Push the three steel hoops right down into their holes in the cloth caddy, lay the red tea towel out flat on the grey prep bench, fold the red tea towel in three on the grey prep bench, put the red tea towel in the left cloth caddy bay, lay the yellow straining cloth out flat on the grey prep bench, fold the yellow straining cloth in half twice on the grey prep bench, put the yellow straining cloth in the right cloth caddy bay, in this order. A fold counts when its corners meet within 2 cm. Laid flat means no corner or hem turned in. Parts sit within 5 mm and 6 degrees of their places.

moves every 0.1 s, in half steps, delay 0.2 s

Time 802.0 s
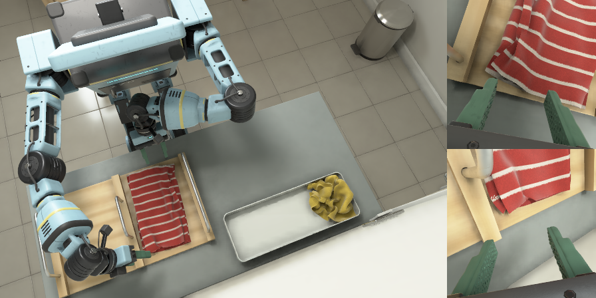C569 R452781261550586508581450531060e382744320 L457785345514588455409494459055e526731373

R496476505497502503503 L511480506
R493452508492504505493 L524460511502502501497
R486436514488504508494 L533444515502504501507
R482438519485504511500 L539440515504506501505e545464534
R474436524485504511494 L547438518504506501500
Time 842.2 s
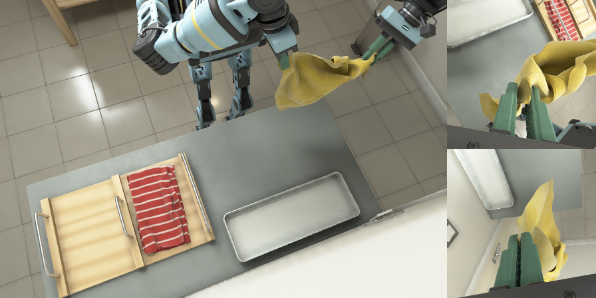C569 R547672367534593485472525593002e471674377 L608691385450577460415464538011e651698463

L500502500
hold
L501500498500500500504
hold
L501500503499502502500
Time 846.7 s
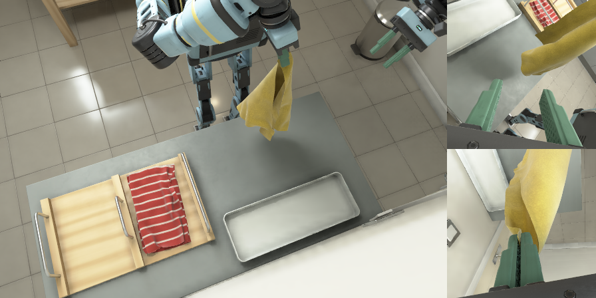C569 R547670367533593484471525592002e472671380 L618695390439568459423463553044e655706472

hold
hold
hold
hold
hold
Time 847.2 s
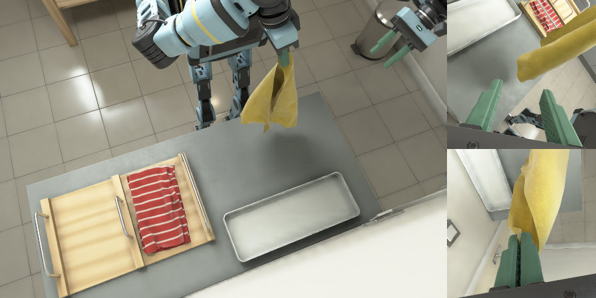C569 R547670367533593484471525592002e472671380 L618695390439568459423463553044e655706472

hold
hold
hold
hold
hold
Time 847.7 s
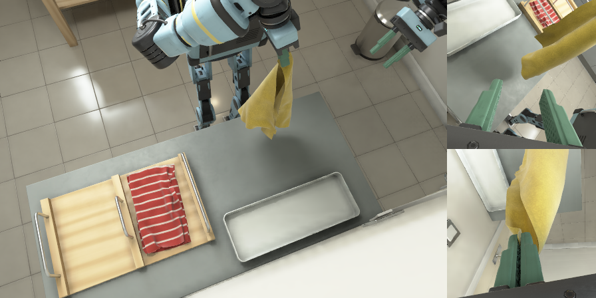C569 R547670367533593484471525592002e472671380 L618695390439568459423463553044e655706472

hold
hold
hold
hold
hold
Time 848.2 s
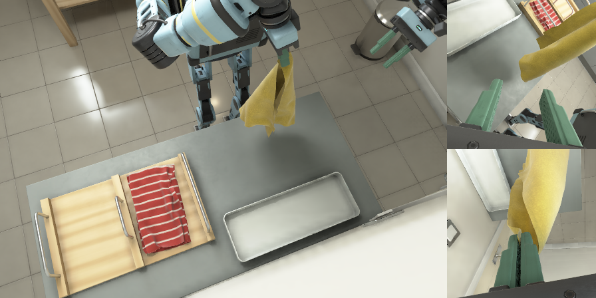C569 R547670367533593484471525592002e472671380 L618695390439568459423463553044e655706472

hold
hold
hold
hold
hold
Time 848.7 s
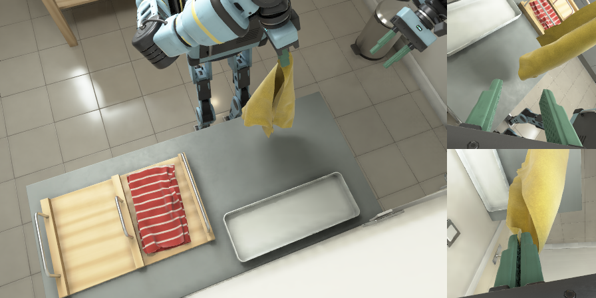C569 R547670367533593484471525592002e472671380 L618695390439568459423463553044e655706472

hold
hold
hold
hold
hold
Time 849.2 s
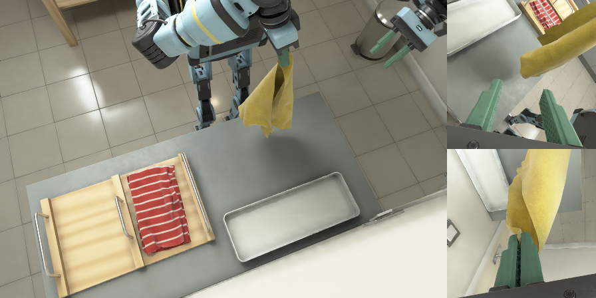C569 R547670367533593484471525592002e472671380 L618695390439568459423463553044e655706472

hold
hold
hold
hold
hold
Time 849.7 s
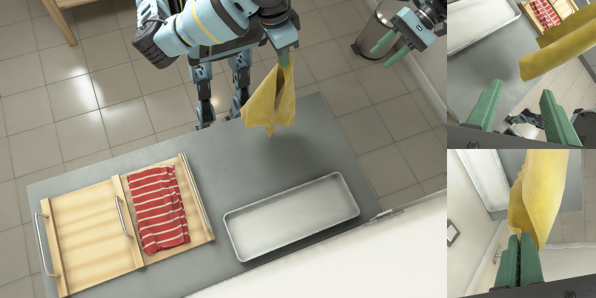C569 R547670367533593484471525592002e472671380 L618695390439568459423463553044e655706472

hold
hold
hold
hold
hold
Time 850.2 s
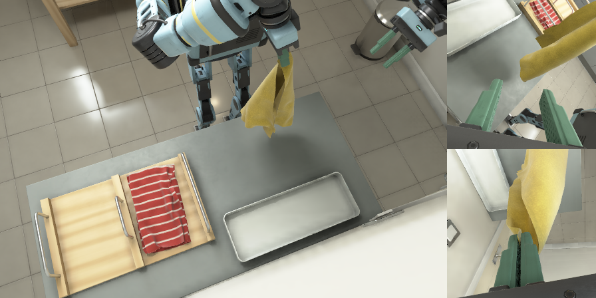C569 R547670367533593484471525592002e472671380 L618695390439568459423463553044e655706472

hold
hold
hold
hold
hold
hold
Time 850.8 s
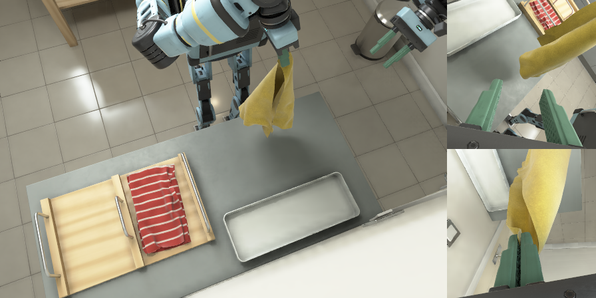C569 R547670367533593484471525592002e472671380 L618695390439568459423463553044e655706472

hold
hold
hold
hold
hold
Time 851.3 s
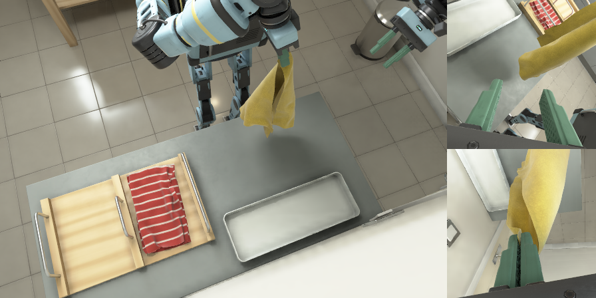C569 R547670367533593484471525592002e472671380 L618695390439568459423463553044e655706472

hold
hold
hold
hold
hold
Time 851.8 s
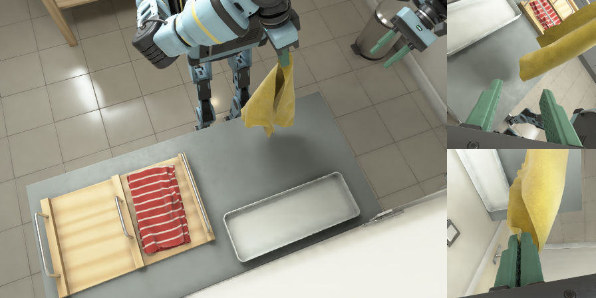C569 R547670367533593484471525592002e472671380 L618695390439568459423463553044e655706472

hold
hold
hold
hold
hold
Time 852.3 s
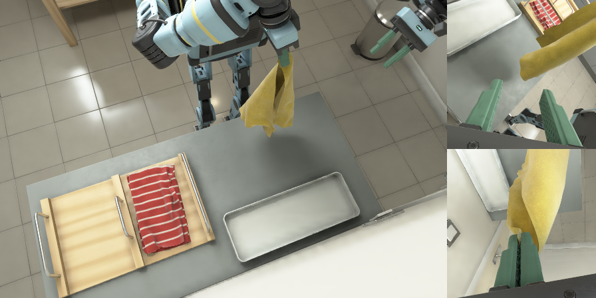C569 R547670367533593484471525592002e472671380 L618695390439568459423463553044e655706472

R498500499497494501500 L498506499
R498498499497490501500e492490503 L494514500497502501500
R498496499495486502500e487482506 L493522497494504500500e506508513
R500496500495482502500e486482508 L493524497492506499500
R499498502492476503500e488482508 L491526496492508499500
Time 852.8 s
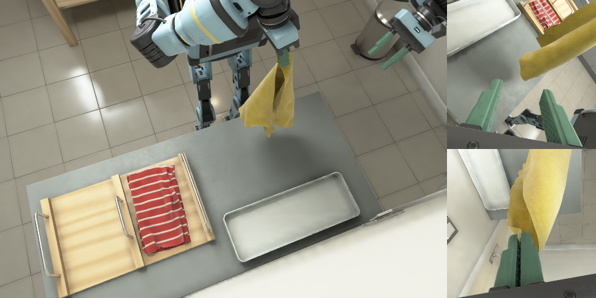C569 R547670367533593485468526591002e471670380 L618696390439568459424463553044e656707473

R500496500490472505500e487482510 L487530495489508500500
R500496500490470505500e489482511 L487536495487508499500
R500498500490472505500e492484510 L490542494490508498503
R499494502490472505500e490482513 L491536495490508498500
R500496500490470505500e492484510 L489540496489508500496
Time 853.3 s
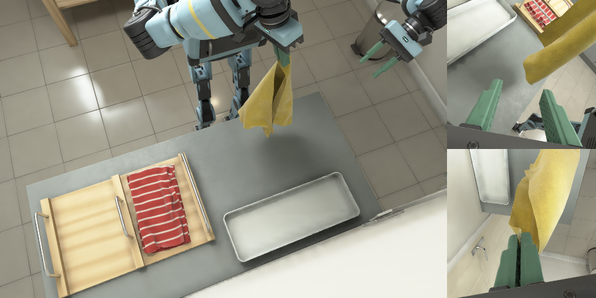C569 R546669367533593485445532577002e468665382 L614706388436564457428470562046e657712476

R500498500490470505500 L489542496489508500500
R500500500490470505500 L491544496489508500500
R499490502490470505500 L489530496487508499500
R500498500490472505500 L487538495490508498500
R500500500490470505500 L486540492490510498500
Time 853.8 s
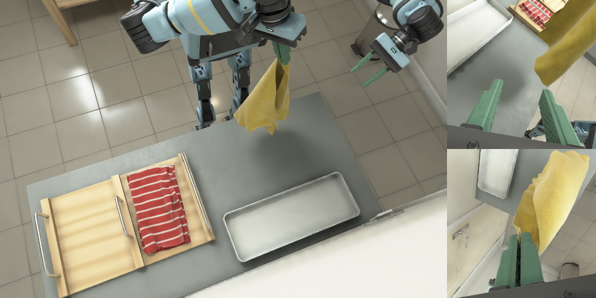C569 R546668367533593485426536557002e466662384 L612715387434560456432477570043e658718479

R500496500489470506500 L486540492487510499503
R501496498489472506500 L485540494487508499500
R502496501490470505500e499490508 L486540497489508500500
R502496501490470505500e494486510 L486538497489508500495
R499494502490470505500 L487538495487508499500
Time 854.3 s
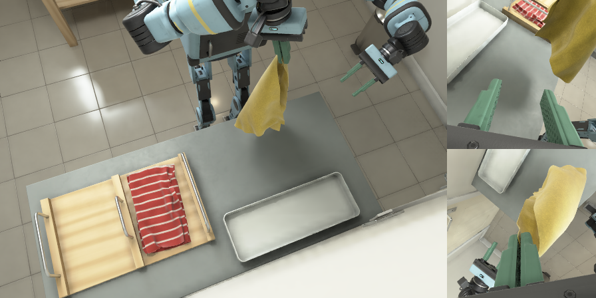C569 R546667367533593484411536528002e467663384 L608727385430556455439486578046e657724481

R500504496492472505500 L487546495490508498500
R500492500490472505500 L488534493488508498500
R499496502490470505500 L486540497489508500500e496514505
R500498500490470505500 L487542499489508500500
R500494500490472505500 L490540498489508500500
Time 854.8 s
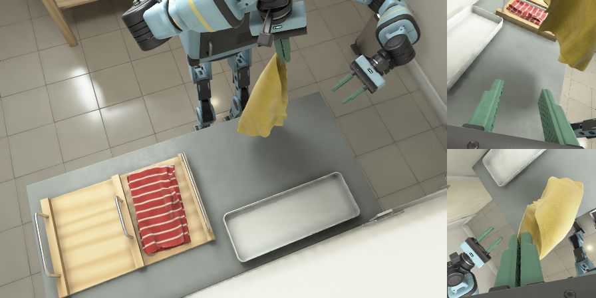C569 R547666367533593485406533502002e467661385 L604737384428552455444495583041e656730482

R500498500490472505500 L488542498490508498503
R500498500490470505500e498492506 L489536496490508498500
R498498499492472505500e494486510 L489526496489508500496
R499496502494482504500 L491518496492504499500
L493520497
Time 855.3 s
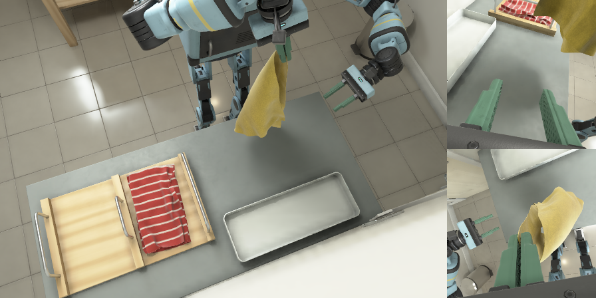C569 R547666367533593485408528472002e468661385 L601748383424548456451504587044e655735483

L496508499500500500500
hold
hold
hold
hold
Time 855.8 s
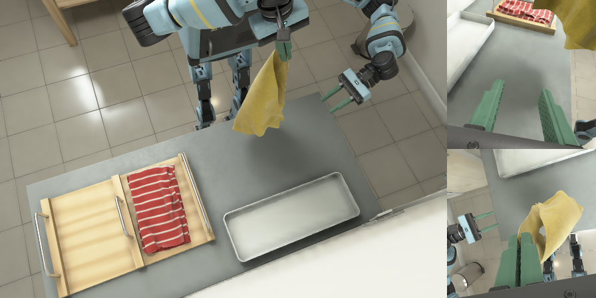C569 R547665367532593485410525464002e467659386 L599751383423546456453507588041e654737482

hold
hold
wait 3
R502510494 L503510499e499516497
R503530486502500501500e508536469 L503530499504500501500e495552492
R504550484506500502500e515564450 L501550498e494586489
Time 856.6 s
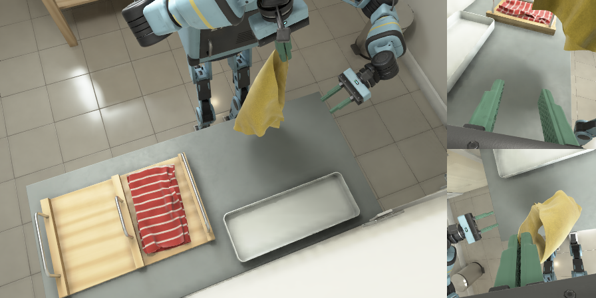C569 R546665367532593485410525465002e467659386 L599751383423546456453507588041e654737482

R504556491e514574447 L499556497502500501500e494598489
R499550502e510570457 L500550500e493592491
R496538509e509560467 L499538502e495580492
R496530511498500499500e511550476 L499530502e497570490
R498526510496500499500e514546482 L498526499496500499500e495568490
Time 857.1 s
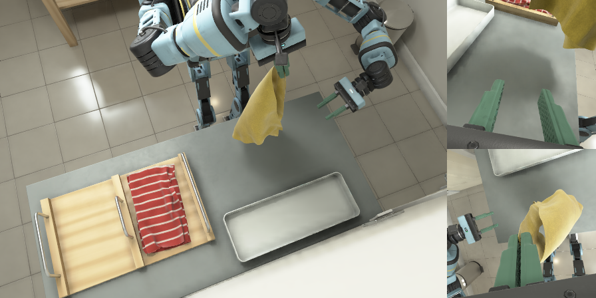C569 R547679364532594487410526465002e470675375 L600764382423547457453504588041e652758480

R499520508e515542489 L500520500e496564488
R496504509498500499500e514524497 L500504500498500499500e495546485
R497494507 L500494500
L500494500
hold
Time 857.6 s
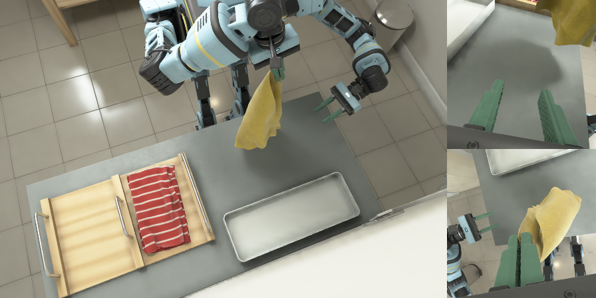C569 R547685367532593485410526465002e474687371 L600771383424547456453506588041e651775477

hold
hold
hold
hold
hold
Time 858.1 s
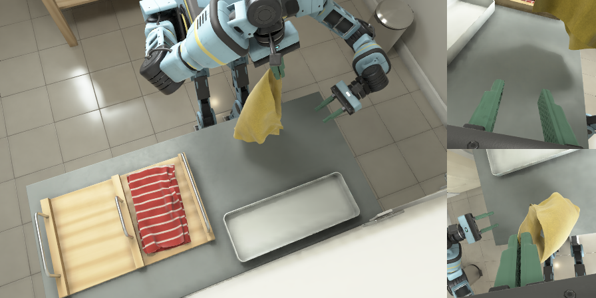C569 R546684367533593485410526465002e474687371 L600770383424547456453506588041e651775477

hold
hold
hold
hold
hold
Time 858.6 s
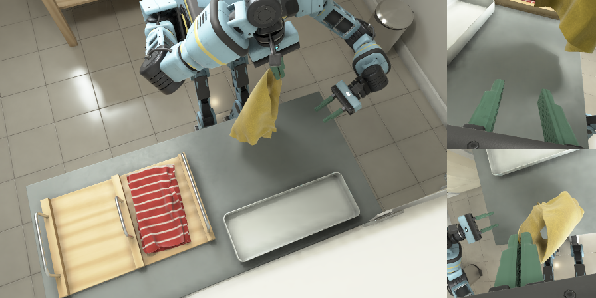C569 R546684367533593485410526465002e474687371 L600770383424547456453506588041e651775477

hold
hold
hold
hold
hold
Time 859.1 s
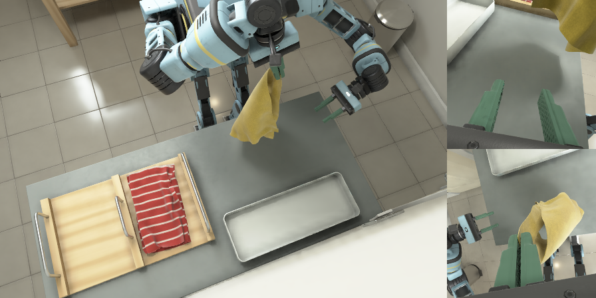C569 R546684367533593485410526465002e474687371 L600770383424547456453506588041e651775477

hold
hold
hold
hold
hold
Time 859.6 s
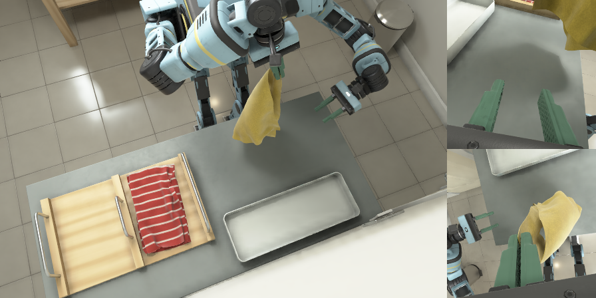C569 R546684367533593485410526465002e474687371 L600770383424547456453506588041e651775477

hold
hold
hold
hold
hold
